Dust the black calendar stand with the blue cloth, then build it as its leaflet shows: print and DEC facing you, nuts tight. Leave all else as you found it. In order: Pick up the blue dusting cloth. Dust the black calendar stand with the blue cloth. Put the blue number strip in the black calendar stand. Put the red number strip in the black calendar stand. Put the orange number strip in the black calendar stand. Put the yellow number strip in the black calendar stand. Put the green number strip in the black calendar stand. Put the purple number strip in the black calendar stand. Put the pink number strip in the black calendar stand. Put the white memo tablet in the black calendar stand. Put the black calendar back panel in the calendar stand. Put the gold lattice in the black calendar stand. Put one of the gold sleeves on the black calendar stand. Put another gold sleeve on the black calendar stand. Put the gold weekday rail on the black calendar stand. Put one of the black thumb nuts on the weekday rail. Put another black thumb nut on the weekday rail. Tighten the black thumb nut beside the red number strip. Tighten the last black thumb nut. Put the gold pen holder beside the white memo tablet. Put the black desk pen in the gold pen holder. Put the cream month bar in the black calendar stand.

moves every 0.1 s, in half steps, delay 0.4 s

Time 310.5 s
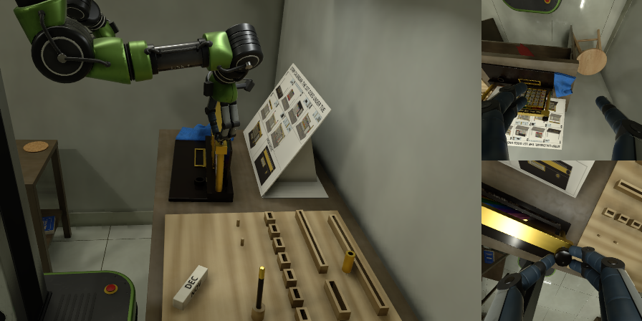C529 R493603480500600500558500418019t500482645i512519647m488517646e421548440 L415592564547588505487501599105t500562646i512440647m488439647e309519530

R498504498
R498504498
R498504500
R500504500
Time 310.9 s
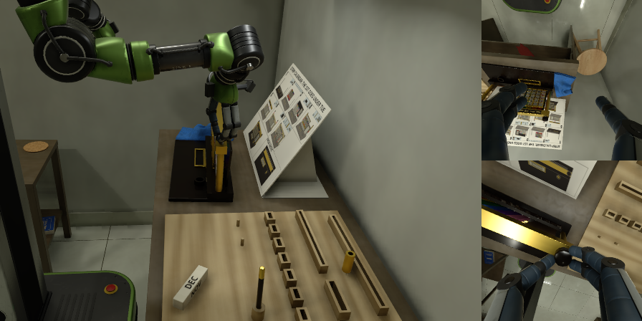C529 R494604481500600500558500418019t500482645i512519647m488517646e422548441 L415592564547588505487501599105t500562646i512440647m488439647e309519530

R500504500
R500506498
R498498500
hold
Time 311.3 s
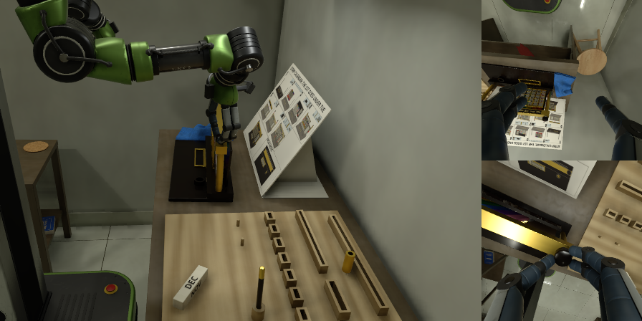C529 R494605481500600500558500418019t500482645i512519647m488517646e422548441 L415592564547588505487501599105t500562646i512440647m488439647e309519530

R498498500
hold
hold
hold
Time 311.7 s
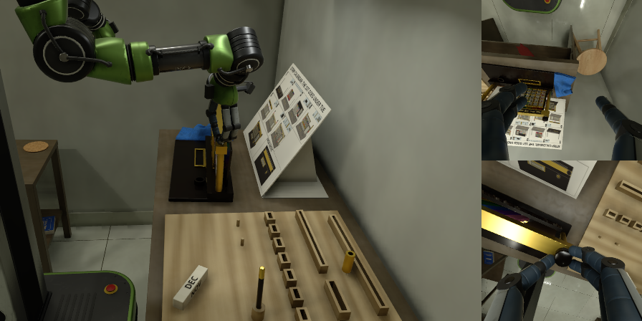C529 R494605481500600500558500418019t500482645i512519647m488517646e422548441 L415592564547588505487501599105t500562646i512440647m488439647e309519530

R500500498
R499498496
hold
R499498496
R499500496
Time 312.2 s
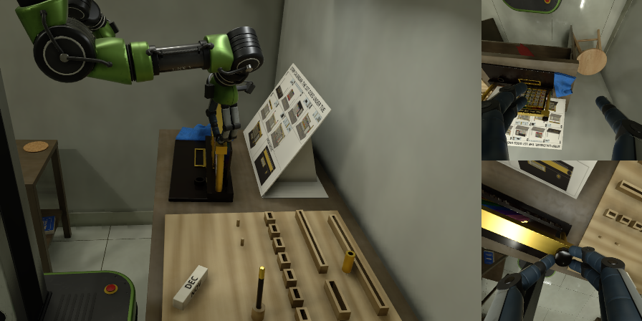C529 R494605481500600500558500418019t500482645i512519647m488517646e422548441 L415592564547588505487501599105t500562646i512440647m488439647e309519530

R500502498
hold
R498504500
hold
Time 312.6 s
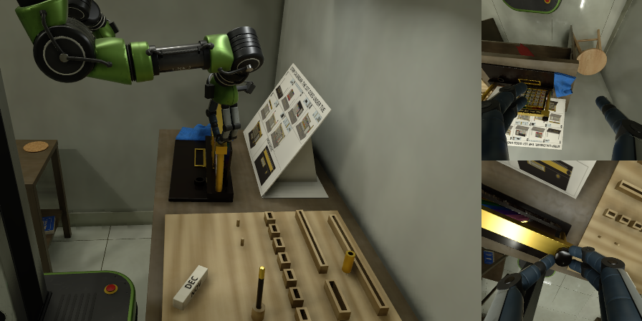C529 R494605481500600500558500418019t500482645i512519647m488517646e422548441 L415592564547588505487501599105t500562646i512440647m488439647e309519530

R498506500
R500500500
hold
hold
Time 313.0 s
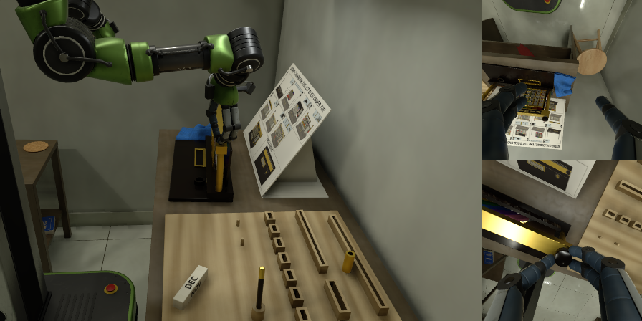C529 R494605481500600500558500418019t500482645i512519647m488517646e422548441 L415592564547588505487501599105t500562646i512440647m488439647e309519530

hold
R498500498
hold
hold
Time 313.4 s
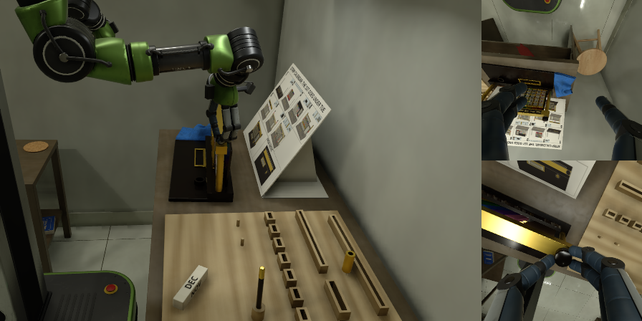C529 R494605481500600500558500418019t500482645i512519647m488517646e422548441 L415592564547588505487501599105t500562646i512440647m488439647e309519530

R500498498
hold
hold
hold
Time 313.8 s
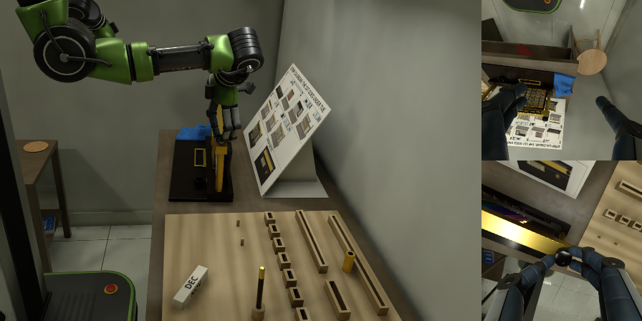C529 R494605481500600500558500418019t500482645i512519647m488517646e422548441 L415592564547588505487501599105t500562646i512440647m488439647e309519530

R500500500
R500502500
hold
R498504500
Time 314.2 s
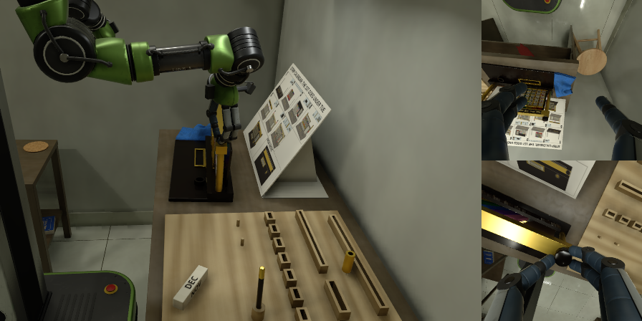C529 R494605480500600500558500418019t500482645i512519647m488517646e422548441 L415592564547588505487501599105t500562646i512440647m488439647e309519530

R498504498
R498504498
R498504498
R498504498
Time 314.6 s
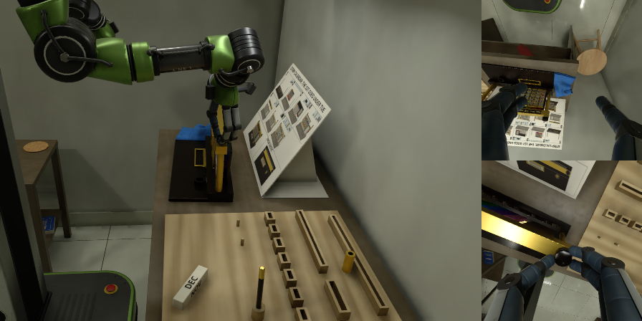C529 R494605481500600500558500418019t500482645i512519647m488517646e422548441 L415592564547588505487501599105t500562646i512440647m488439647e309519530

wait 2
R500500498
hold
R498500498
R498500498
hold
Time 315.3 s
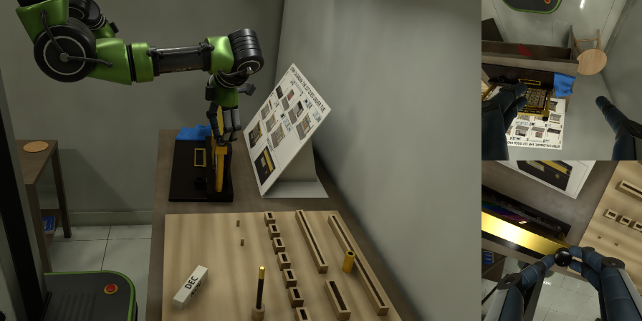C529 R494606481500600500558500418019t500482645i512519647m488517646e422548441 L415592564547588505487501599105t500562646i512440647m488439647e309519530

hold
R498500498500522500500 L534494497501500504500t500496500i500504500m500504500
R498500500500548500500 L572490496499498508500t500488500i500512500m500512500
R498500500500578500500 L622484495498498512500i500512500m500512500
R500500502500598500500 L653482495497496519500t500489500i500512500m500512500
R500500500500610500500 L673482494494492527500t500489500i500512500m500512500
R500500500500614500500 L683484492493488535500t500488500i500512500m500512500
R502498500502616500500 L687490492490488544500t500489500i500512500m500512500
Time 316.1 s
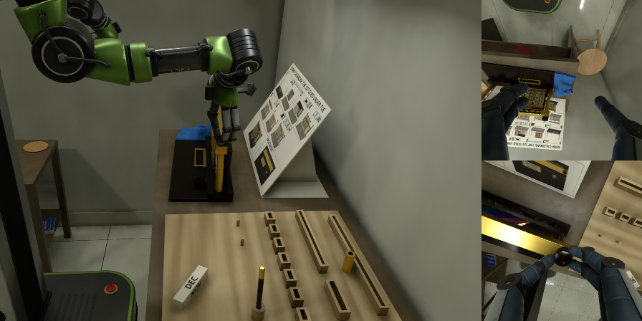C529 R494606481500600500546500411019t500482645i512519647m488517646e419549440 L421592564545589506486501599092t500555646i512446647m488446647e317527537

R502498500502618498500 L686498488489488548500t500488500i500512500m500512500
R502498500502618498500 L684510484490488546500t500496500i500502500m500503500
R502498500501618496500 L675522481492486542500t500490498i500507499m500507499
R502498500501612496500 L645532482494488531500t500496500i500503500m500503500
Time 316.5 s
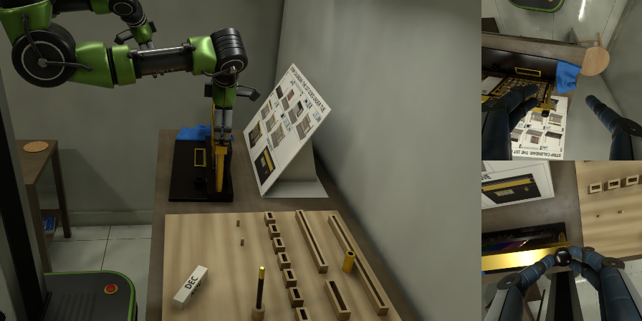C529 R495606481499600499498499400019t500482645i512519647m488517646e412551438 L444590564535594505483501598068t500543646i512459647m488458647e342544541

R502498498501584496500 L609536485497490523500t500495500i500505500m500505500
L563528491t500492498i500506499m500506499
L532516496499496504500t500480493i500516496m500516496
Lt500496499i500503499m500503499
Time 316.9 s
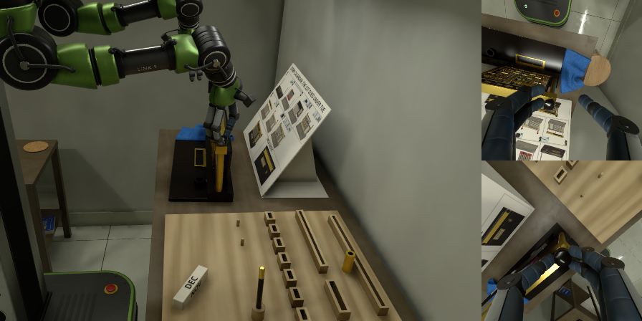C529 R495606481498600499439498421019t500482645i512518647m488517646e405552436 L472592562510599501476501597050t500533645i512467646m488467646e386552542

Lt500507502i500497501m500497501
Lt500512504
L498498498
Rt500507498i500492498m500494498 L498500498500498500500t500502501
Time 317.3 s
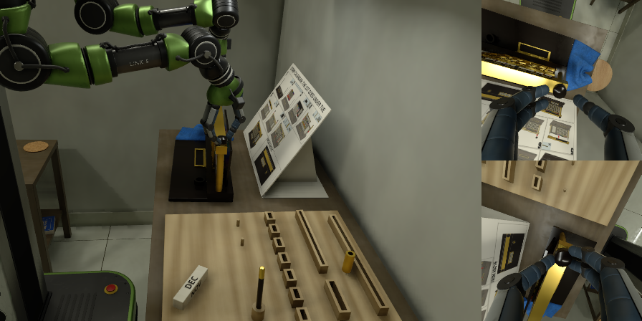C529 R495606481500600500415500447019t500482645i512519647m488517647e402552435 L486597560500600500471500596030t500522643i512475645m488475645e405549542

Rt500502499i500497499m500498499 L500506498502490500500t500494499i500504500m500504500
R500498498500492500500t500499500i500501500m500501500 L502516498502482500500t500498500i500502500m500502500
R500498498500456500500t500498500i500502500m500502500 L504524497502480500500t500492498i500506499m500506499
R500498498500414502500t500497500i500503500m500503500 L504528497500482500500t500501501i500500501m500500501
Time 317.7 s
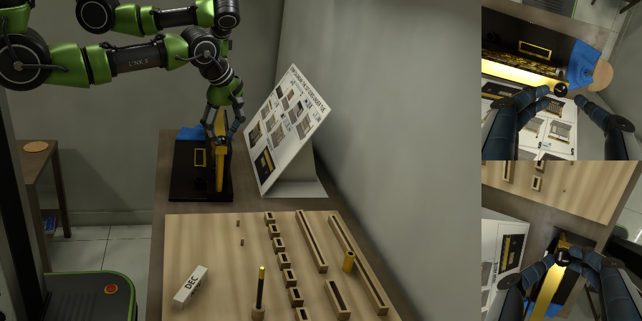C529 R495606481500600500415500448019t500482645i512519647m488517647e402552435 L487597560500600500471500596038t500528645i512473646m488473646e406549542

R499498496500378502500t500497500i500503500m500503500 L502532498500488500500
R498498498502356500500i500502500 L500536500i500498501m500498501
R498498500504346499500 L498528500
R498496502504342499500 Lt500501500
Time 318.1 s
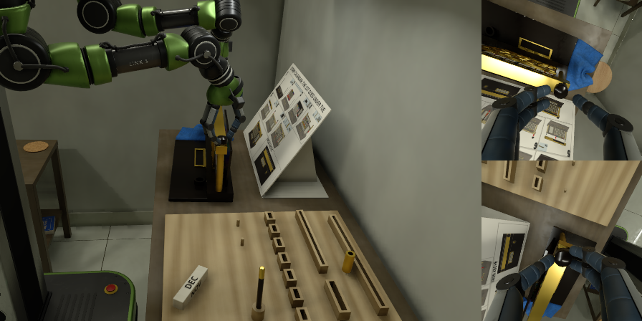C529 R495606481500600500417500444022t500480645i512520647m488519647e402552435 L487599560500600500464500593032t500525645i512476646m488476646e407548542

R498496500504340501500
R500498500502344502500
R500498500502380502500 L498500498
R498498500502426502500
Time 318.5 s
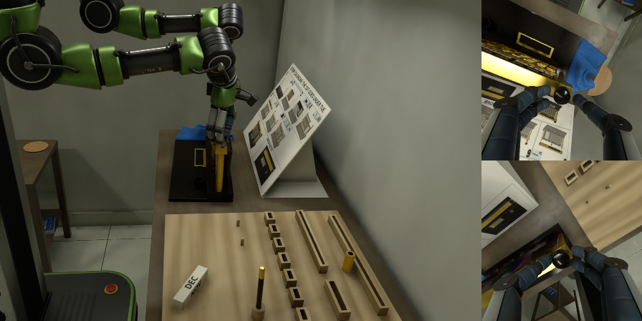C529 R495606480499600498473498404028t500477645i512523647m488522647e408551437 L488605560500600500460499591034t500526646i512475647m488475647e408548542

hold
hold
hold
hold
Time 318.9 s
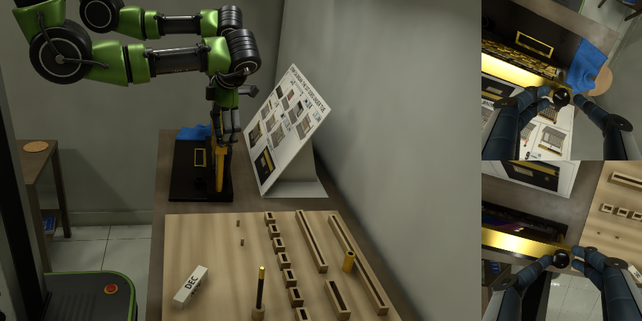C529 R495606480501600499552499415028t500476645i512523647m488522647e421548440 L488606560500600500459500591034t500526646i512475647m488475647e408548542

Rt500502500i500496500m500497500 Lt500497500i500503500m500503500
Rt500505500i500494500m500495500 Lt500495500i500506500m500506500
Rt500501500i500497500m500498500 Lt500495500
Rt500504499i500498499m500498499 Lt500495500i500506500m500506500
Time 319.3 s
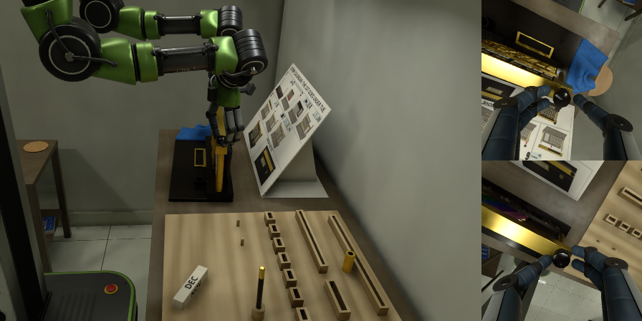C529 R495606480500600500564500423028t500477645i512523647m488522647e424548441 L487606560500600500459500591034t500526646i512475647m488475647e408548542

Rt500509496i500495497m500495497 Lt500498499i500502499m500502499
Rt500515494i500490496m500490496 Lt500493497i500504498m500504498
Lt500488495i500508497m500508497
Rt500515494m500491497 Lt500483494i500512496m500512496
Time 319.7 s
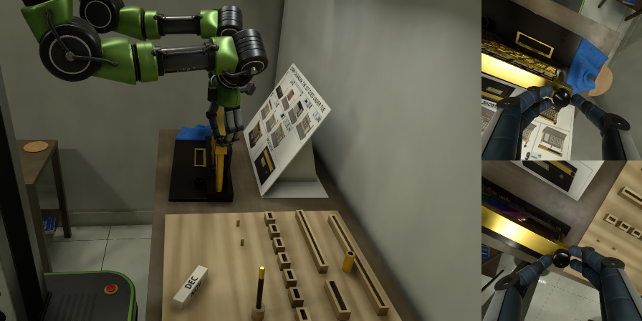C529 R495606480500600500564500423023t500478646i512519647m488519647e424548441 L488606560500600500459500591026t500522646i512479647m488479647e408548542

R500496498500502500500i500492497m500491497 L500496498500502500500t500485494
R499496496498522500500t500515495i500491497m500489497 L500496498500522500500t500485494i500511496m500512496
R497494496498548500500 L498496500500548500500
R497494496498582500500 L498496500498582498500
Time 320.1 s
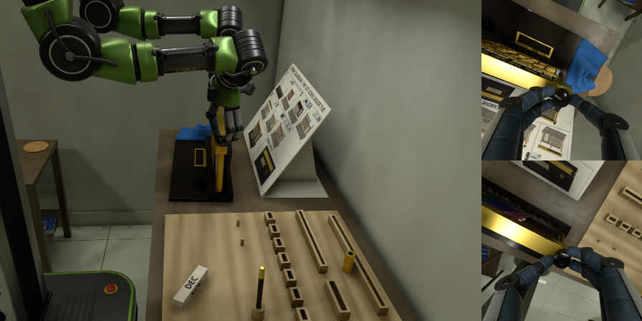C529 R495606481500600500564500423019t500480644i512516645m488517645e424548441 L487606560500600500459500591019t500519644i512483646m488483646e408548542

R497494496500608500500 L496496501498606498500i500511496
R497494496502624500500 L496496501500624498500
R498494498502632498500 L496496499502630498500
R498496498502636498500 L498496498502634498500
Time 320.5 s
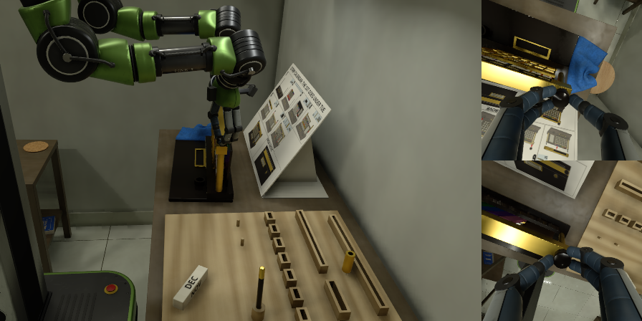C529 R495606480499600499553500415018t500480644i512516645m488516646e422548441 L488606560500600500473500596019t500519644i512483646m488483646e407548542

R498496498502636498500 L498496500502634498500
R498496498502626498500 L498496500502624498500
R498496500501610496500 L496496501501608496500
R498494500501578496500 L496496501501576496500
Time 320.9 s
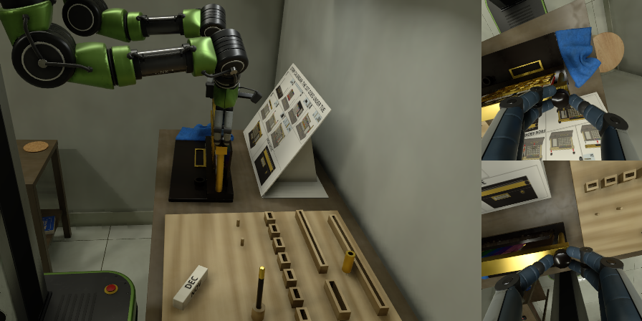C529 R495606480498600499491499400018t500480645i512516645m488516646e413550438 L488606560499600499537501593018t500518644i512484646m488483646e396551542

L496496501500544498500
R498494500502520498500
hold
hold
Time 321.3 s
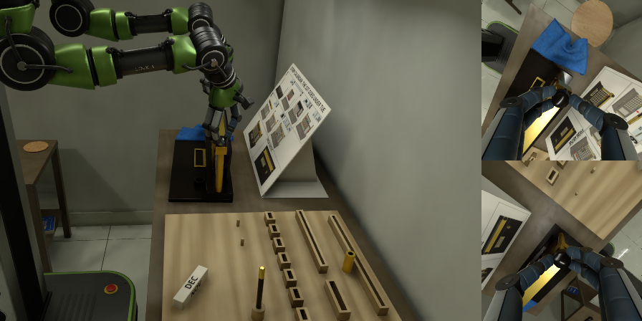C529 R495606480498600499432498427018t500481645i512516645m488516646e404552436 L488606560499600500586501552018t500518644i512484646m488483646e387552542

hold
Rt500512495i500492497m500490496 Lt500488496i500510497m500511496
R496496501500492500500t500505498i500497499m500496498 L496496501500492500500t500495499i500504499m500505499
R498494500500456500500t500499500i500501500m500501500 L498494500500456500500t500501500i500499500m500499500
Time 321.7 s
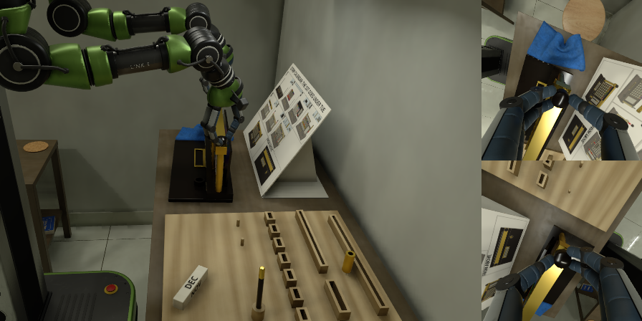C529 R495606480499600500423499437018t500481644i512516646m488517646e402552435 L488606560500600500592500540018t500518644i512484646m488483646e386552542

R498494500500414500500t500498500i500502500m500502500 L498494502500414500500t500502500i500498500m500498500
R498494500500380500500t500498500i500503500m500503500 L498496500500378500500t500502500i500497500m500498500
R498496500500362500500t500499500m500502500 L498498500500362500500
R498498500502356500500i500501500 L500498500502356500500i500499500
R500498500502354500500 L500498500502354500500
